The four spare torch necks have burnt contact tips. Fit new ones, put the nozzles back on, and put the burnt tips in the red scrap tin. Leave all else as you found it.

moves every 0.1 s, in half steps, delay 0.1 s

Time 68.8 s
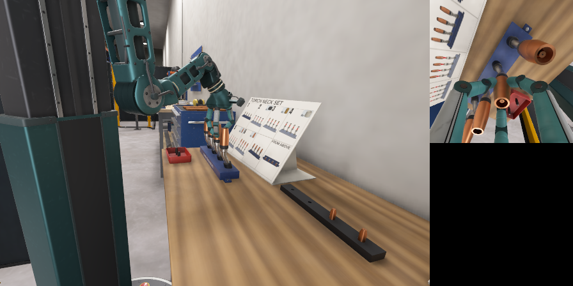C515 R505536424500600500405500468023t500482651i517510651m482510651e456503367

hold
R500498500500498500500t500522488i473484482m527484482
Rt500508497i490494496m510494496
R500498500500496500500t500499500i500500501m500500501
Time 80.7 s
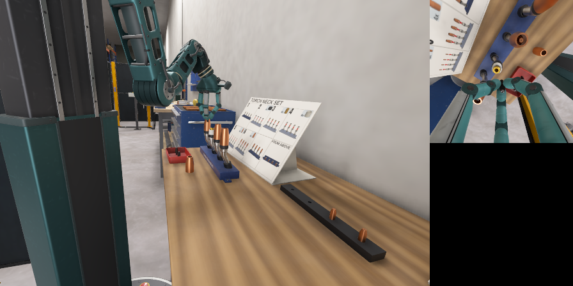C515 R492524444500600500406500465007t500490652i511507652m490506653e459499384

R420568510498498501500
R418572511
R418574511500498500500t500510495i488493493
R420572510t500509496i489494494m512493493
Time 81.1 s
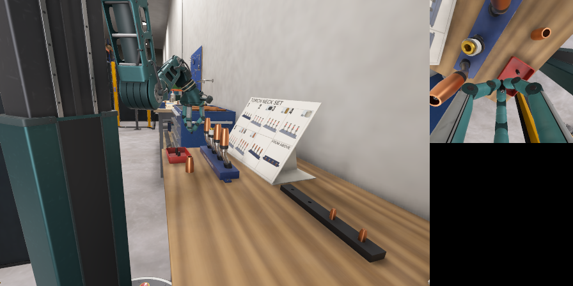C515 R476538446500600499407500464007t500490652i511507652m490506653e453501378

R426568504501498502500t500510495i487493493m514492492
R442552499t500512494i486492491m516491490
R460534498t500513493i484491490m517490489
R481516499
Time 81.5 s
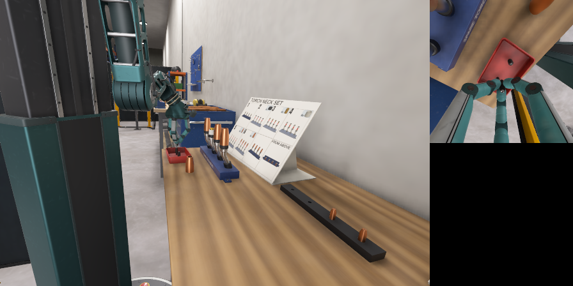C515 R462551447500600500407500463006t500490652i511506652m490506653e449502375

R496506500t500509496i489494494m512493493
hold
R500500500
R499502498t500509495
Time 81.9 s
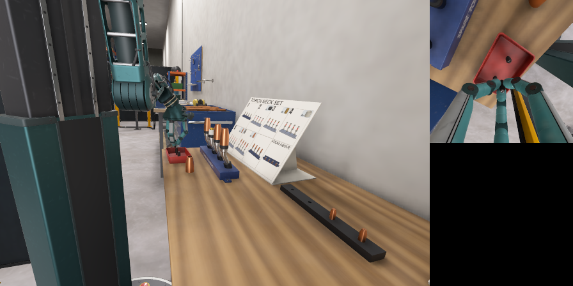C515 R460552447500600500407500463007t500490653i511507652m490506653e449502375

R499520498
R501538497
R502546499
R500542500
